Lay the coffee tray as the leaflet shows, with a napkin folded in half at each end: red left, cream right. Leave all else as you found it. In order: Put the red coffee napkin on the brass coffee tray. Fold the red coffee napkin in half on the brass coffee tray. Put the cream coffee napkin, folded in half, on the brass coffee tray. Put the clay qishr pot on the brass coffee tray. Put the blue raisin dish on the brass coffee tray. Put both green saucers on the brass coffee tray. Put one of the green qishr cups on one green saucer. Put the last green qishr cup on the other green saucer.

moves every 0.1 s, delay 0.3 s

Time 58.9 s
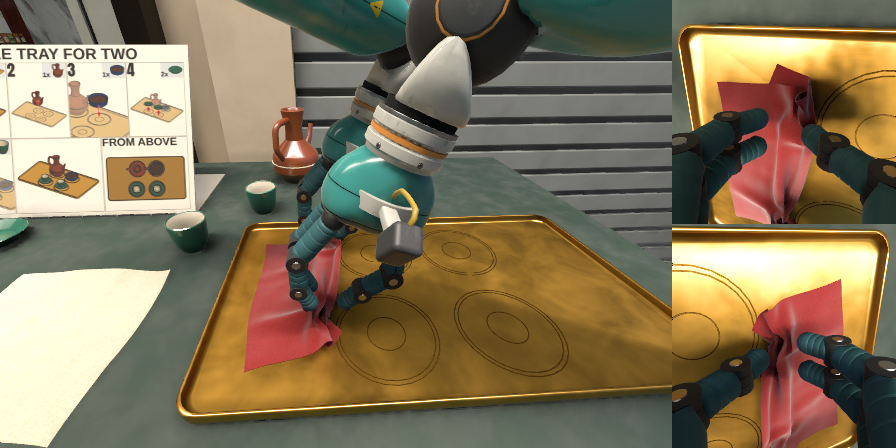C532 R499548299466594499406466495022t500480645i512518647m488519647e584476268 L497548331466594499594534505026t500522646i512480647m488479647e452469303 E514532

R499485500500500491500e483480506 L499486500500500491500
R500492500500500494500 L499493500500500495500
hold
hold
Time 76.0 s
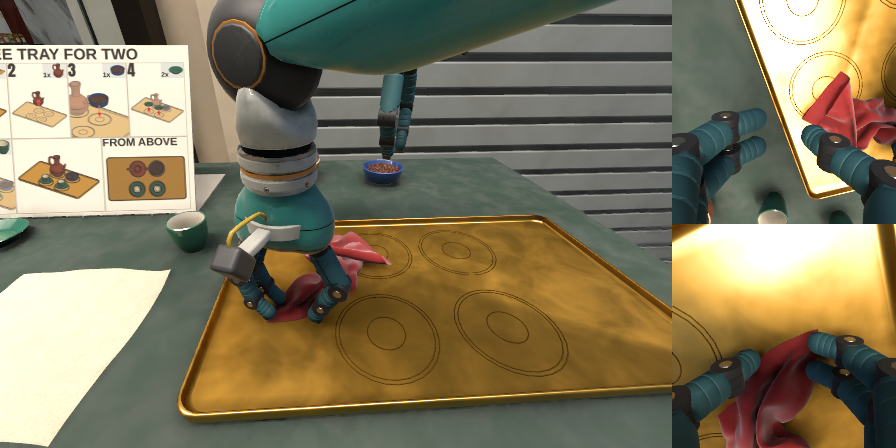C532 R488557303499600501404499528033t500474645i512525646m488523646e554475275 L519524346500600500469500405025t500521645i512480647m488479647e458462302 E514532

Rt500497502i500503502m500502502
Rt500494503m500504503
Rm500504502
Rt500495502m500503502
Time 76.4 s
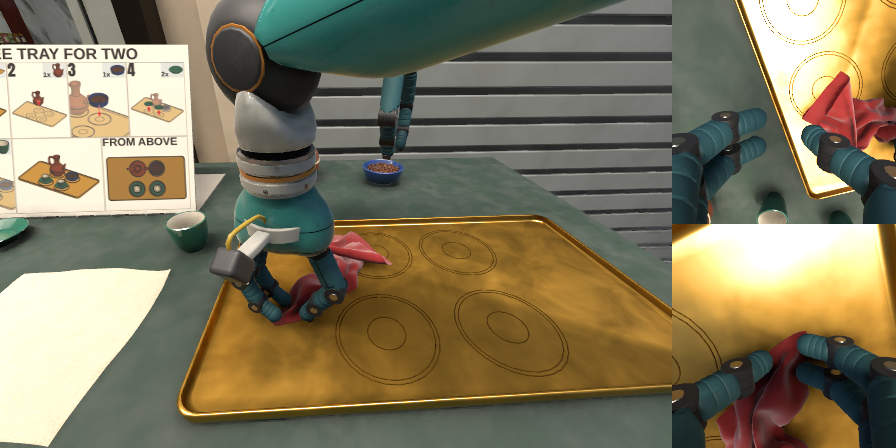C532 R488558302499600500404499528016t500483643i512517644m488516644e554475275 L519524346500600500469500405025t500521645i512480647m488479647e458462302 E514532

Rt500496502
Rt500498501i500501501m500501501
Rt500501500i500498500m500498500
R501505499t500504500i500496500m500497500
Rt500508498i500493499m500494499
R501504499t500509497i500493498m500493498
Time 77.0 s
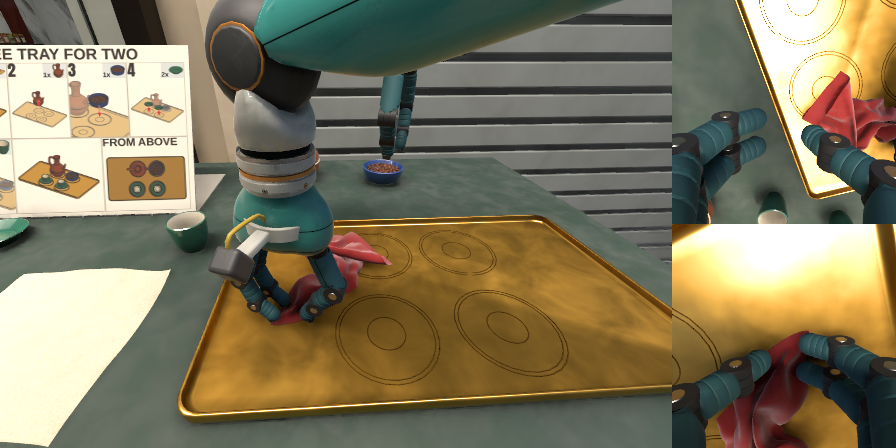C532 R488557303499600500404499528018t500482644i512518645m488516645e554475275 L519525346500600500469500405025t500521645i512480647m488479647e458462302 E514532

R501503499t500508497i500494498m500494498
R501501499t500506498i500496499m500495499
R500500499i500497500
Ri500497500m500497500
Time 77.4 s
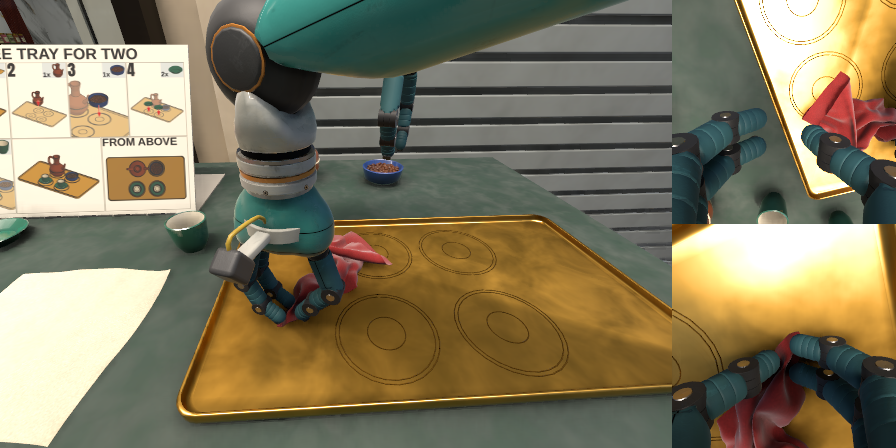C532 R488558302499600500404499528004t500490642i512511643m488510644e554475275 L519525345500600500469500405025t500521645i512480647m488479647e458462302 E514532

Rt500502500i500497500
Rt500502500m500497500
Rt500503500i500498500
Ri500498500m500496499
Rt500504499i500498500
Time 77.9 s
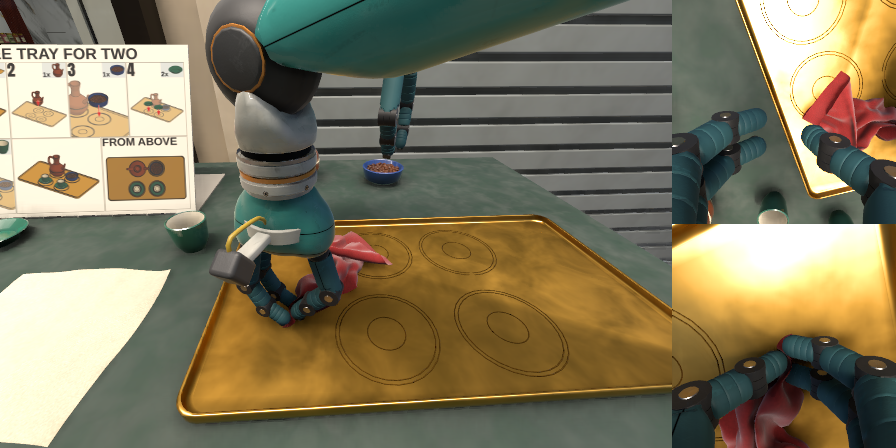C532 R488558302499600500404499528000t500494641i512507643m488506644e554475275 L519524346500600500469501405025t500521645i512480647m488479647e458462302 E514532

Ri500497500m500495499
Rt500505499
Ri500497499
R500500500t500506498i500496499m500494498 L499501500500499500500
R501498500m500493498 L498501500500497500500t500501500
R501494501500499500500 L497501500500493500500
R502490501t500507497i500496498e500490501 L496500500500489500500t500502500i500498500m500499500
R502487501499498499500i500495498m500492497e501488501 L494500500499485500500t500501500
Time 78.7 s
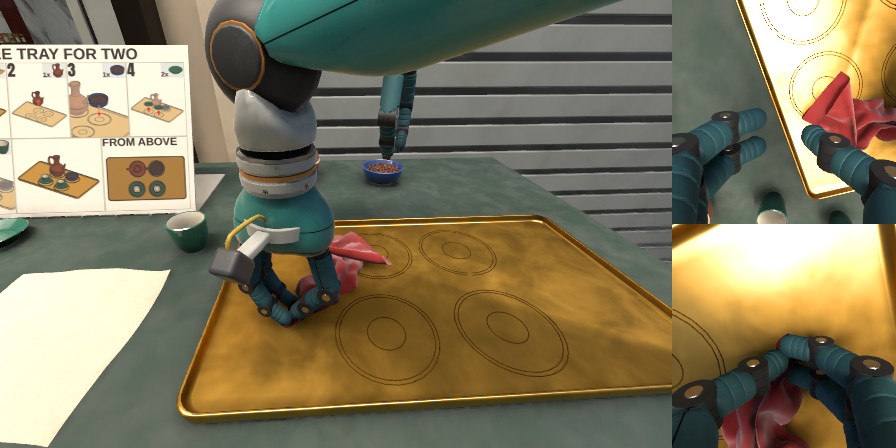C532 R488557302499600500404499528000t500494643i512505644m488507645e554475275 L519525345500600500470500405025t500521645i512480647m488479647e458462302 E514532

R502485500499498499500 L493500501499483500500t500501500m500498500
R503484500500498500500 L493501501500483500500t500501500m500498500
R503482500500498500500 L493498501500482500500t500502500i500498500m500498500
R503482499500498499500 L493499500500482500500m500498500
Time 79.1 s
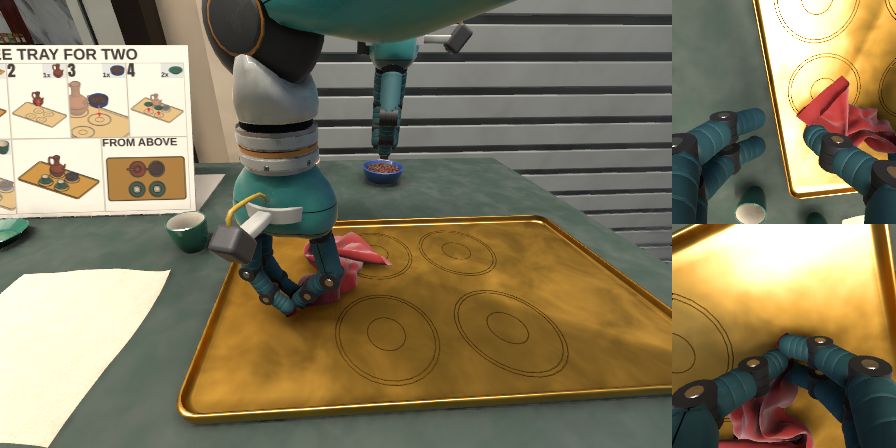C532 R489552302500600500403500526000t500494643i512505644m488506646e555471275 L517524346500600500488500401027t500523645i512478647m488479647e456462302 E514532

R504480499500497500500 L492500499499482500500
R505479500499497500500 L491499499499482500500t500502500i500498500m500498500
R507479500499497500500 L491499499500482500500
R507477501500497500500 L491499499500482501500t500503500i500497500m500497500
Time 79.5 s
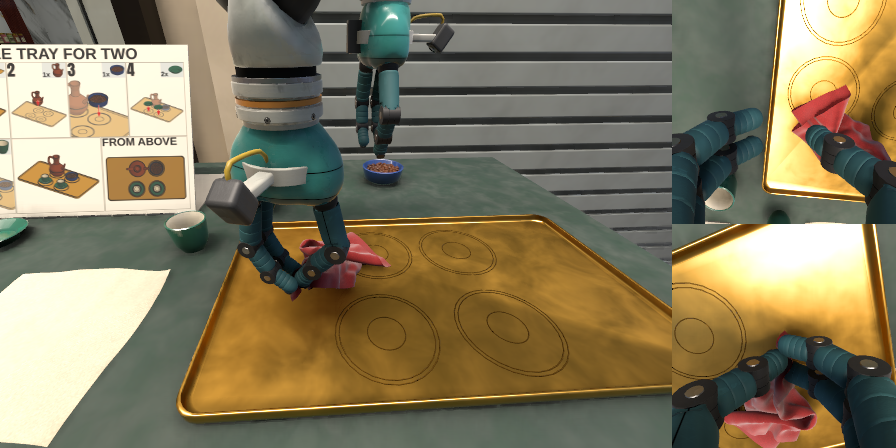C532 R491544302500600500403500523000t500494643i512504644m488506646e557467275 L513524346500600500516500401031t500525645i512476647m488477647e452461303 E514532

R507476500500497500500 L491499499500483501500t500501500i500498500m500498500
R507476500500497500500e507483498 L491498500500482500500t500503500i500497500m500497500
R507477501500497499500 L491498500500482500500t500501500i500499500
R506477500499496500500 L491498500500483500500t500503500i500497500m500497500
